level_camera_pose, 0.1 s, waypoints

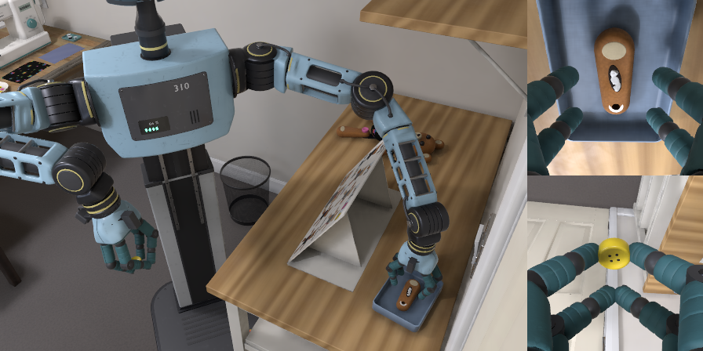R -265 695 574, 28 95 -12, 40 0 92, 17, tips 18 -17 131, 19 16 130, -19 6 127, -19 -6 127. L 314 967 706, 0 100 0, 80 0 -60, 53, tips 19 35 131, 19 -35 131, -19 -35 131, -19 34 131. Base. Camera 1032, -3 65 76, 100 5 0
R434674393528595488540500592017t500500500i500500500m500500500r500500500 L578742427500600500580500440053t500500500i500500500m500500500r500500500 B500500500

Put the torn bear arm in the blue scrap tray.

R434674393528595488541500591002t501512496i501482492m500493497r500507497 L577736427500600500574500432053m500501499r500502500
